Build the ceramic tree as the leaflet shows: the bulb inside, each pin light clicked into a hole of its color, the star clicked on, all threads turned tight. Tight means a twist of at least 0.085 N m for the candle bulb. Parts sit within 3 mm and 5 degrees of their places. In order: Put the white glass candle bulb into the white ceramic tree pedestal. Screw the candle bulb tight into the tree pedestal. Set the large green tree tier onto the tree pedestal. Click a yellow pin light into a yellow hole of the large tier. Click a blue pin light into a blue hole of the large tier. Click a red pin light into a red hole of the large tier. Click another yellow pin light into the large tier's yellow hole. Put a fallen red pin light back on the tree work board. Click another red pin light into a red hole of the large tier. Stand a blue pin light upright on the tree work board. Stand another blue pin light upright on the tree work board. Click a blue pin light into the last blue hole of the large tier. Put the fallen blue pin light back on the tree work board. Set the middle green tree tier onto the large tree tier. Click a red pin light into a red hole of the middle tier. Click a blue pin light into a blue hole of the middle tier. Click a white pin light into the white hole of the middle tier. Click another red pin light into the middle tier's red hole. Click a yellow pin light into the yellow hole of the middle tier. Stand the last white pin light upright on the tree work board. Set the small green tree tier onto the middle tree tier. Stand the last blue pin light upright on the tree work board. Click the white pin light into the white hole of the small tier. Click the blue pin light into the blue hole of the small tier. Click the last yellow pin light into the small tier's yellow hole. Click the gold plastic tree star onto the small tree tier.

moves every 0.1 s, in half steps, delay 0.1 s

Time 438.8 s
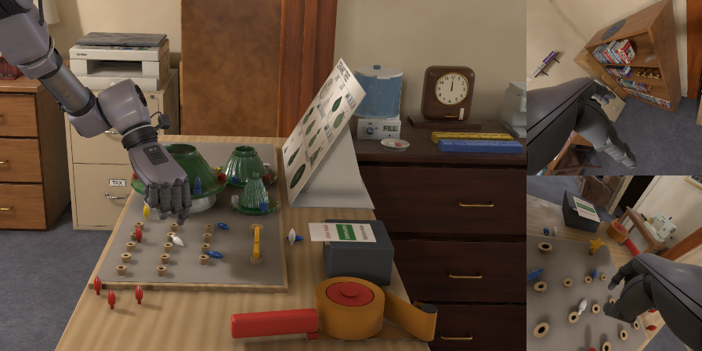C520 R458624530501600501567500425013t515527624i522566626m505544574r489540566l473538559e401522502 L309494745500600500450500413096t515512623i526395624m505394625r484394622l460398603e236422672

R476520389497560501500
R475518392499560502500
R480514403499554502500
R485512419499544502500
R488512437499534502500
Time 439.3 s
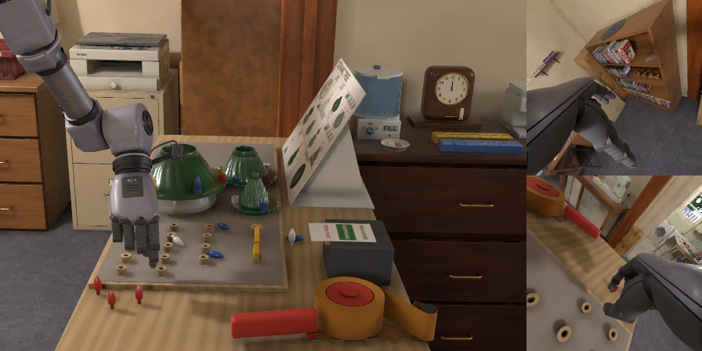C520 R452630500501600500515500401013t515527624i522566626m505544574r489540566l473538559e407516500 L309494745500600500450500413096t515512623i526395624m505394625r484394622l460398603e236422672

R489512452500524500500
R495510477500512500500
R498504493
hold
hold
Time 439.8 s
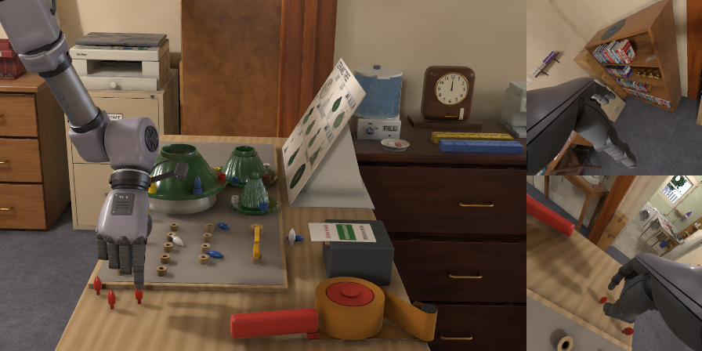C520 R450632492500600500500500400013t515527624i522566626m505544574r489540566l473538559e407516500 L309493745500600500450500413096t515512623i526395624m505394625r484394622l460398603e236422672

hold
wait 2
R500516500
R498532499
R497536501
R499528502
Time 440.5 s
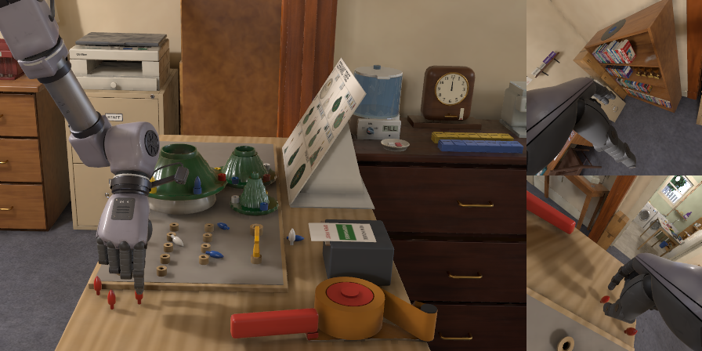C520 R450635492500600500500500400013t515527624i522566626m505544574r489540566l473538559e405520502 L309494745500600500450500413096t515512623i526395624m505394625r484394622l460398603e236422672

R500516500
hold
hold
hold
hold
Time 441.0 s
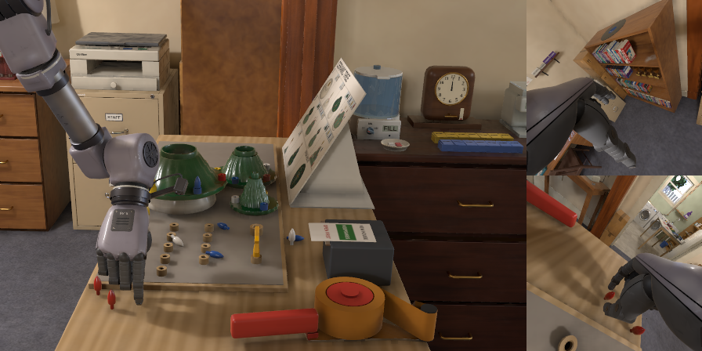C520 R450639492500600500500500400013t515527624i522566626m505544574r489540566l473538559e404524505 L309493745500600500450500413096t515512623i526395624m505394625r484394622l460398603e236422672

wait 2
Rt500503500i500496500
R502500501t500504500i499495500
Rt500504500i499495500
Rt500504500i499495500
Rt500503500i499495500
Rt500503500i499494500
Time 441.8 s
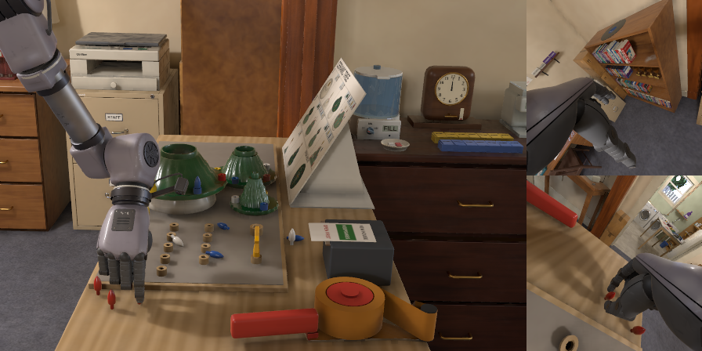C520 R450639492500600500500500400005t515532624i522560626m505544574r489540566l473538559e404524505 L309493745500600500450500413096t515512623i526395624m505394625r484394622l460398603e236422672

Rt500504500i499494499
Rt500501500i500497499
R500500500t501507498i499493497m500500499r500500499l500500499
Rt502512496i499488495m500500497r500500497l500500497
Rt502515495i499486494
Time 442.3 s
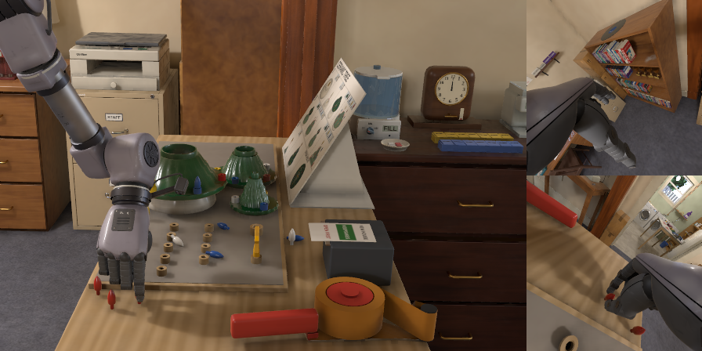C520 R450639492500600500500500400003t515532625i521556626m505544574r489540566l473538559e404524505 L309493745500600500450500413096t515512623i526395624m505394625r484394622l460398603e236422672

Ri499486494m500500497r500500497
R500494500m500500497r500500497l500500498
R500482500i499486494m500500497l500500498
R501470498m500500497r500500497l500500498
R500462500t504513496m500500497r500501497l500501498
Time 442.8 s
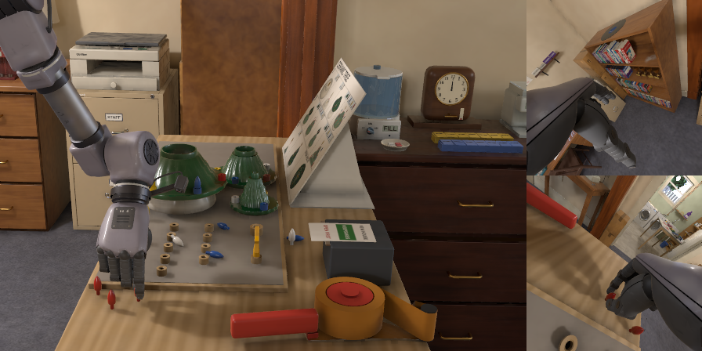C520 R450637492500600500500500400000t513534624i521556625m505544569r489540561l473538555e404523504 L309493745500600500450500413096t515512623i526395624m505394625r484394622l460398603e236422672

R500468500
Rm500500497r500501497l500501498
R499498502
hold
Rm500501498r500501499l500501499
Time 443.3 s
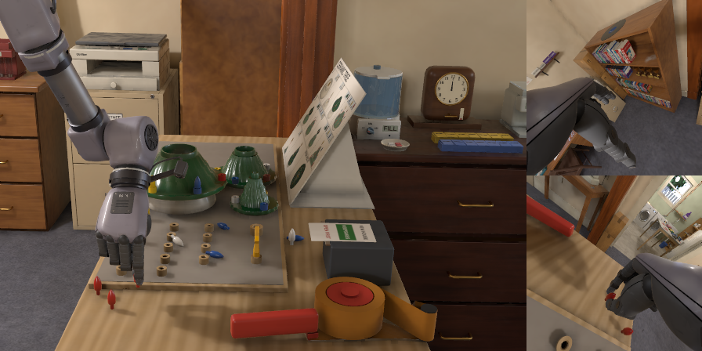C520 R450632492500600500500500400000t514534624i521556625m505544565r488541557l473539552e407516500 L309493745500600500450500413096t515512623i526395624m505394625r484394622l460398603e236422672

R508494509
R519488525500498500500
R535482548500494500500
R545484568500492500500
R553484587500490500500
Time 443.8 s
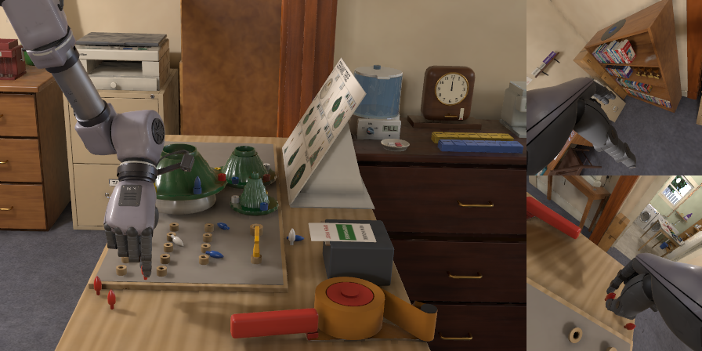C520 R454629497500600500502500400001t514534624i521556625m505545563r488542556l472540551e410515501 L309494745500600500450500413096t515512623i526395624m505394625r484394622l460398603e236422672

R556486603500488500500
R555484613500486500500
R554482622500486500500
R549482624500486500500
R544484627500486500500
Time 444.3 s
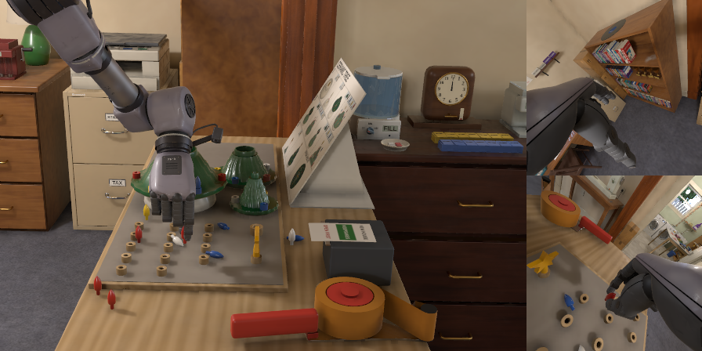C520 R468625524500600500513500401001t514534624i521556625m505545563r488542556l472540551e417523509 L309494745500600500450500413096t515512623i526395624m505394625r484394622l460398603e236421672

R537484627500486500500
R533482627500488500500t505514496r500501500
R525480625500488500500
R518480628500486500500
R513482625500486500500
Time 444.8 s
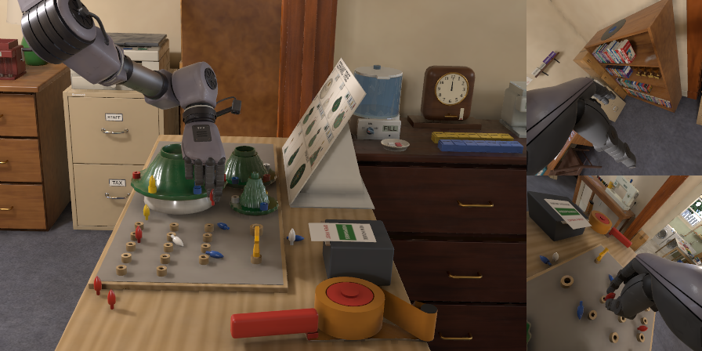C520 R478619560500600500526500403001t514534624i521556625m505545563r488543556l472540551e416544533 L309493745500600500450500413096t515512623i526395624m505394625r484394622l460398603e236421672

R510484620500488500500
R506484612501488498500
R501486597501490498500
R497494577500492500500
R497504558500494500500
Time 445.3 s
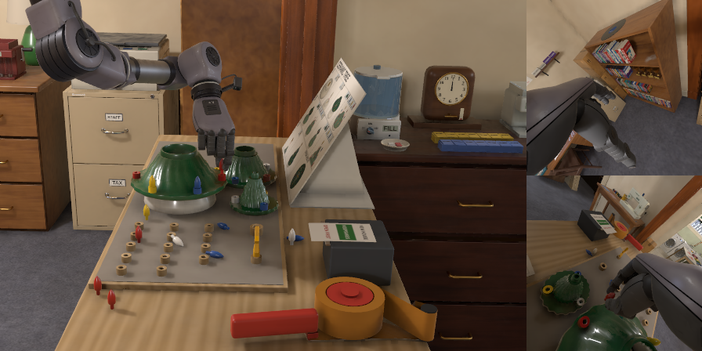C520 R479615589500600500536500407001t515534624i521556625m505545563r488543556l472540551e412554557 L309493745500600500450500413096t515512623i526395624m505394625r484394622l460398603e236421672

R497510535
R497506516
hold
hold
hold
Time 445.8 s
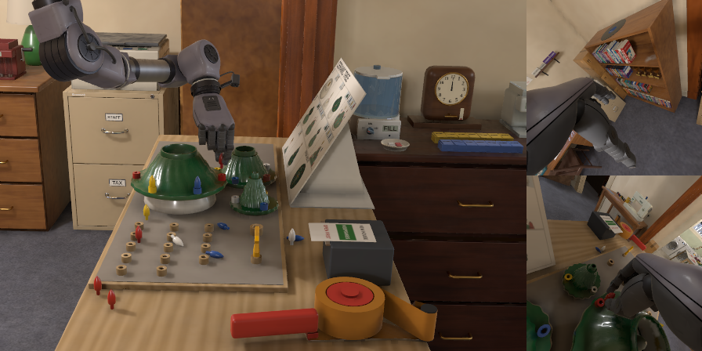C520 R478616595500600500538500407001t515534624i521556625m505545563r488543556l472540551e411556562 L309493745500600500450500413096t515512623i526395624m505394625r484394622l460398603e236422672

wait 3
R499510502
R499518504
R499522504
R501518503
R499516502
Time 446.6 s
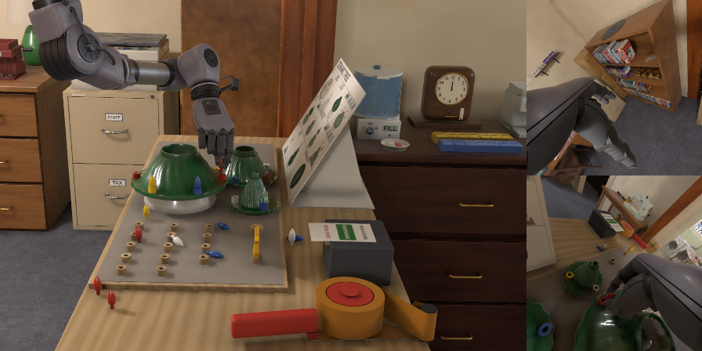C520 R478620596500600500538500407001t515534624i521556625m505545563r488543556l472540551e410556564 L309493745500600500450500413096t515512623i526395624m505394625r484394622l460398603e236422672

R499512502
R500508500
hold
hold
hold
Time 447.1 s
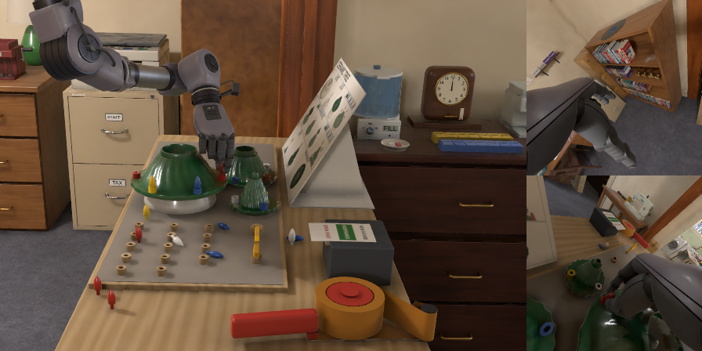C520 R479621596500600500538500407001t515534624i521556625m505545563r488543556l472540551e410556565 L309494745500600500450500413096t515512623i526395624m505394625r484394622l460398603e236422672

R498504499
R498506499
R496508499
R496508499
R496510499
R496510499
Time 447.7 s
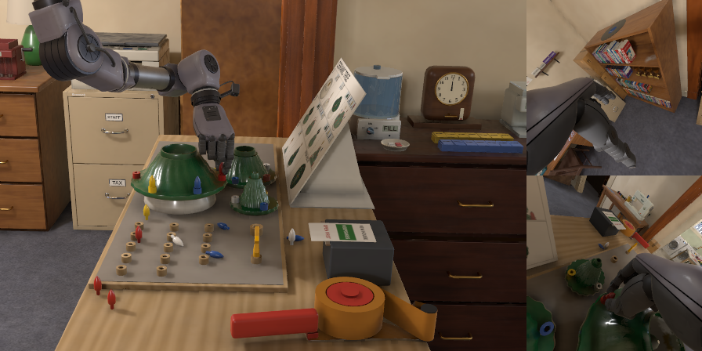C520 R479622596500600500538500407001t515534624i521555625m505545563r488543556l472540551e410556565 L309494745500600500450500413096t515512623i526395624m505394625r484394622l460398603e236422672

R496510499
R496510499
R496510499
R496510499
hold
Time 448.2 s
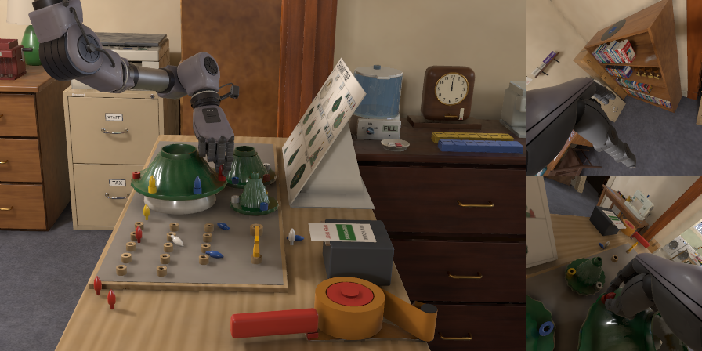C520 R479623596500600500538500407001t515534624i521555625m505545563r488543556l472540551e410556565 L309494745500600500450500413096t515512623i526395624m505394625r484394622l460398603e236422672

R496510499
hold
hold
R496506501
R496502501
R497500501
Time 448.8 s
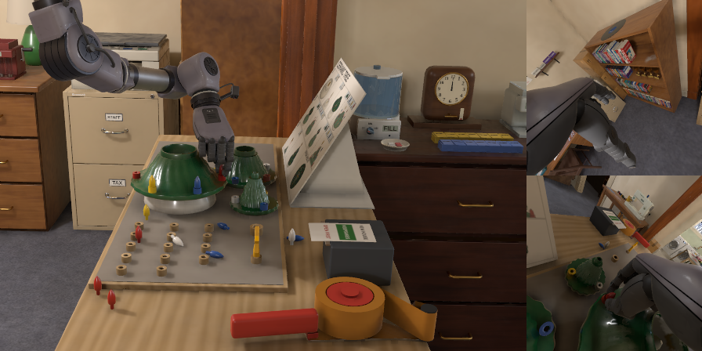C520 R479623596500600500538500407001t515534624i521556625m505545563r488543556l472540551e410556565 L309494745500600500450500413096t515512623i526395624m505394625r484394622l460398603e236422672

R500500500
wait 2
Rt502507498i499493498
Rt500501500i500499500
Rt500499500i500501500
hold
Rt500499500i500501500
Rt500499500i500501500
Rt501495500i501505500m500500501
Rt501493500i501509499m500499505r500498504l500499504
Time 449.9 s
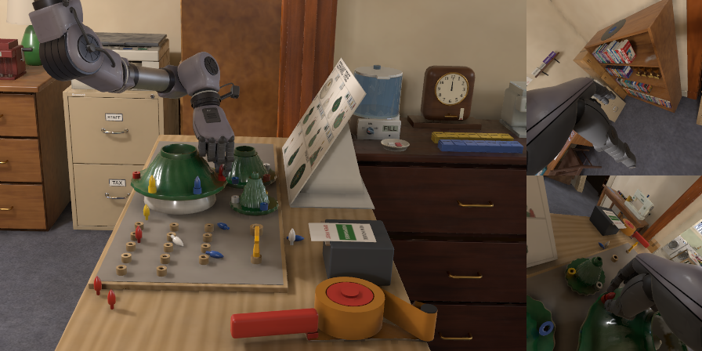C520 R478623596500600500538500407005t514532624i521558626m505545563r488543556l472540551e410556565 L309493745500600500450500413096t515512623i526395624m505394625r484394622l460398603e236421672

Rt501495500i501507500m500500506r500499505
Rt500498500m500500506r500499505l500499505
Rm500500506r500499505l500499504
Rm500499505r500499505l500499504
R501486498500498500500r500499504
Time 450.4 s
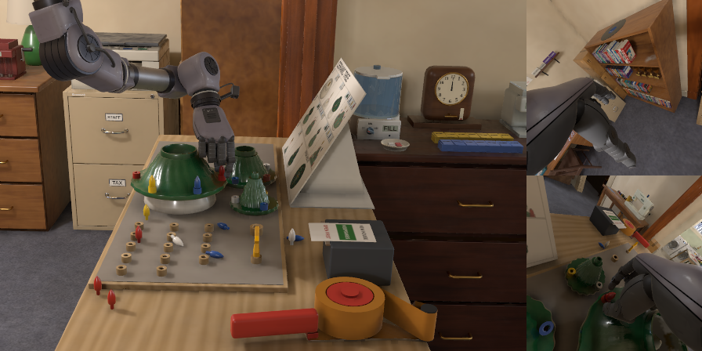C520 R478623596500600500538500407014t515527624i522566626m505544572r489541563l473538558e410556566 L309493745500600500450500413096t515512623i526395624m505394625r484394622l460398603e236421672

R500462494500494500500
R494444475500488500500m500500501r500499501
R482440447500480500500
R464452418500472500500
R445470401500466500500
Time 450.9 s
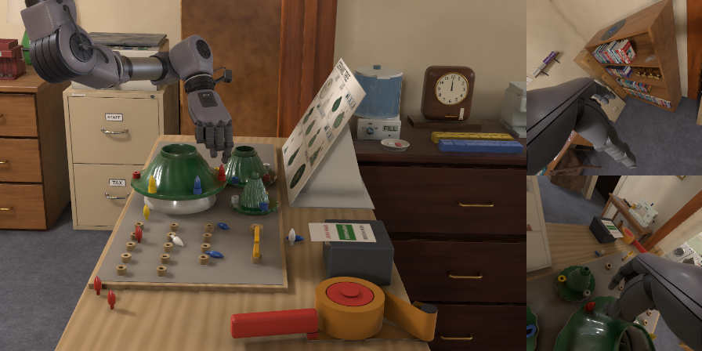C520 R476612589501600500548500412013t515527624i522566626m505544574r489540566l473538559e409555554 L309493745500600500450500413096t515512623i526395624m505394625r484394622l460398603e236422672

R419486403499462502500
R398500421499462502500
R391518448502464501500
R389538471502464501500
R411556489500468500500
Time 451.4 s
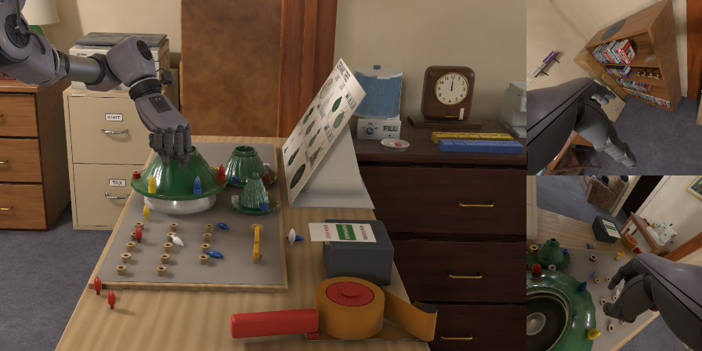C520 R450612568500600500576500435013t515527624i522566626m505544574r489540566l473538559e385543520 L309494745500600500450500413096t515512623i526395624m505394625r484394622l460398603e236422672

R439574500500472500500
R469576504500476500500
R489562502500484500500
R498542499502492501500
R501520498
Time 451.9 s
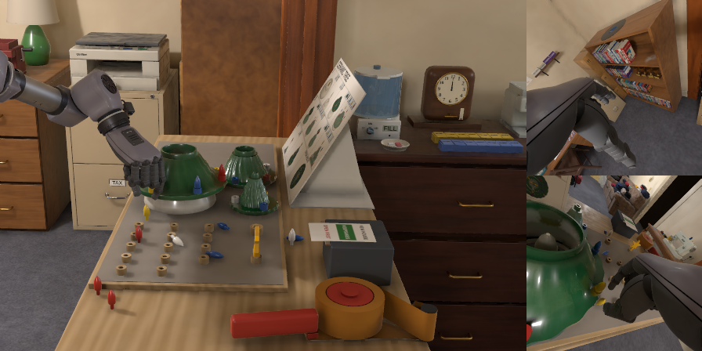C520 R441628569500600499586500450013t515527624i522566626m505544574r489540566l473538559e373544524 L309493745500600500450500413096t515512623i526395624m505394625r484394622l460398603e236421672

hold
R500500500500500500500
hold
R500500500
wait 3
R500514500
R499530497
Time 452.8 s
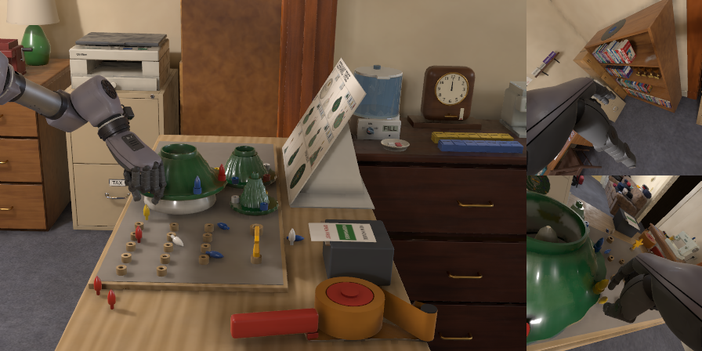C520 R441629568500600500587500450013t515527624i522566626m505544574r489540566l473538559e373545524 L309493745500600500450500413096t515512623i526395624m505394625r484394622l460398603e236422672

R498534499
R498526499
R498514499
hold
hold
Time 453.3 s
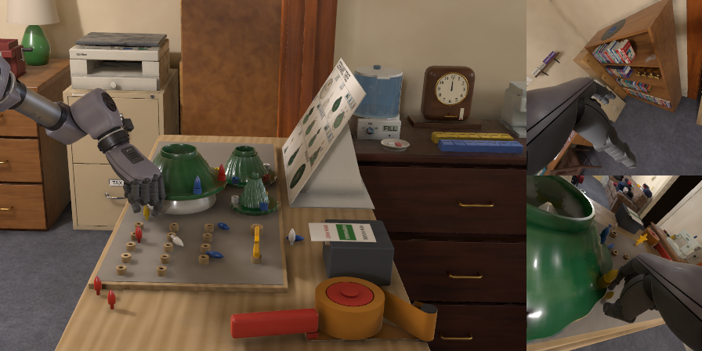C520 R441636568500600500587500450013t515527624i522566626m505544574r489540566l473538559e373546527 L309493745500600500450500413096t515512623i526395624m505394625r484394622l460398603e236422672

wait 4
R502500501t500503500i500496500
R504500499t500505500i500494500
hold
R500498500t500504500i500494500
R500488500t500504500i500494500
R500478500t500504500i500494500
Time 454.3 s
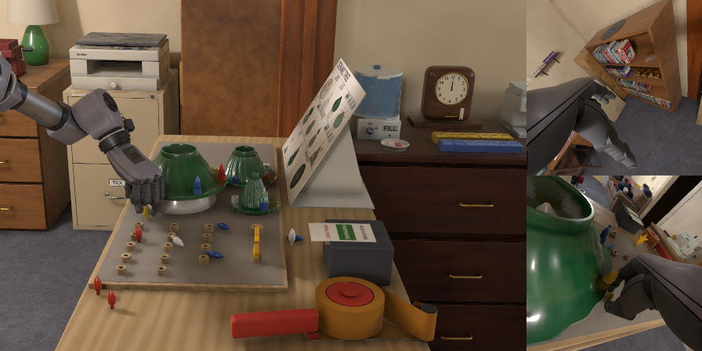C520 R441635568500600500587500450005t515532624i521559626m505544574r489540566l473538559e374546526 L309493745500600500450500413096t515512623i526395624m505394625r484394622l460398603e236422672

R502466501t500502500i500495500
R499464502t501505498i500494497m500500499
R500476500t501510497i499489495m500500497r500500497l500500498
R500492500t502515495i499486493
Rm500500497r500500497l500500497
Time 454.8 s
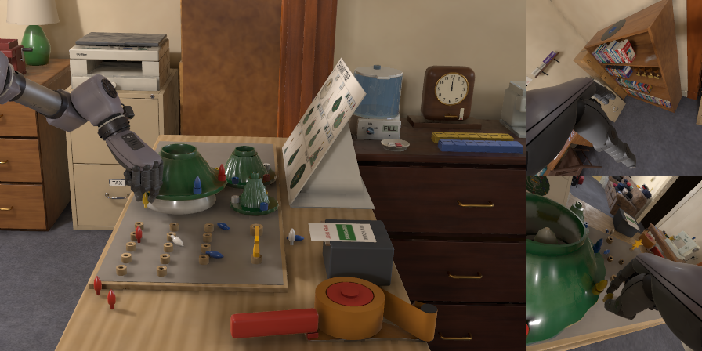C520 R442628568500600500587500450002t515533624i521556625m505544573r489540565l473538559e373544523 L309493745500600500450500413096t515512623i526395624m505394625r484394622l460398603e236422672

Ri499487495m500500497r500500497
R500496500t504514496m500500497l500500498
R503476499500498500500m500500497r500500497l500500498
R507454498500496500500
R530436499500494500500t505513496m500500497r500501497l500500498
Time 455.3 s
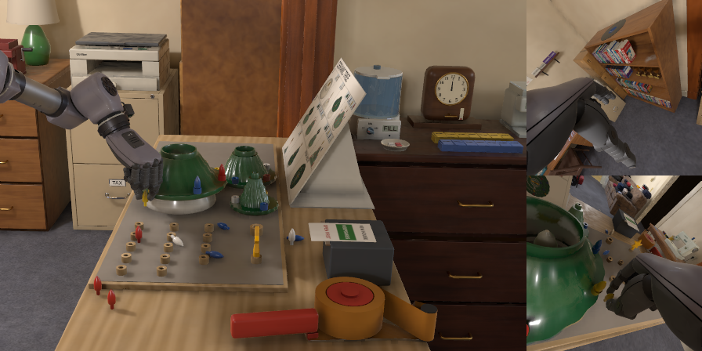C520 R442625568500600500587500451000t513535624i521555625m505544568r489540560l473538555e374543521 L309493745500600500450500413096t515512623i526395624m505394625r484394622l460398603e236422672

R556434502500492500500
R588444513500490500500m500500497r500501498l500501498
R609458526500488500500
R619470549500488500500m500501498r500501498l500501498
R609482566498488499500
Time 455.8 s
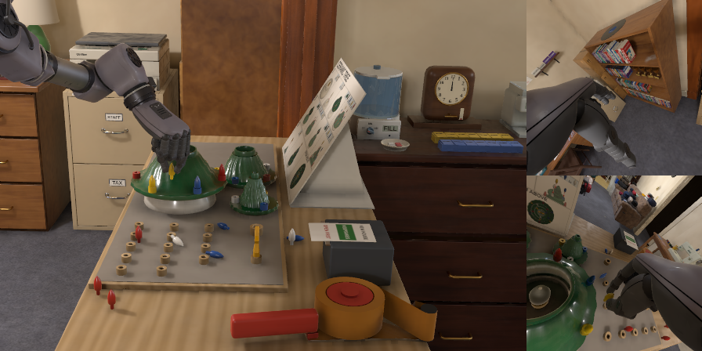C520 R458612571500600500591500458000t513535624i521555625m505544564r488541557l473539553e394538515 L309494745500600500450500413096t515512623i526395624m505394625r484394622l460398603e236422672

R578492594500488500500
R547496617500488500500i499486494m500501499r500501500l500501499
R506500625500488500500
R481504620501488498500
R466512600501490498500
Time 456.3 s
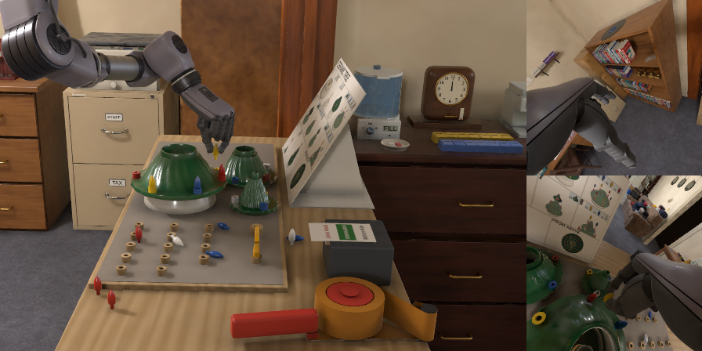C520 R476610596499600500595501468001t513535624i521555625m505545563r488543556l472540551e404551537 L309493745500600500450500413096t515512623i526395624m505394625r484394622l460398603e236421672

R466520581501492498500t506514495
R471530556500494500500
R481534532500496500500
R490524511
hold
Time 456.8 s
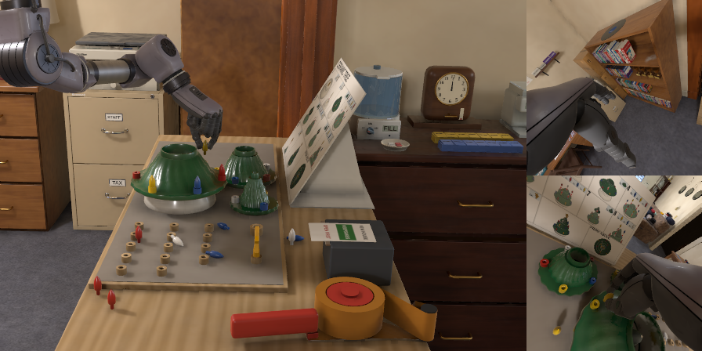C520 R468616614500600500597500474001t515534624i521555625m505545563r488543556l472540551e392559558 L309493745500600500450500413096t515512623i526395624m505394625r484394622l460398603e236421672

hold
hold
hold
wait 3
R499508504
R498516506
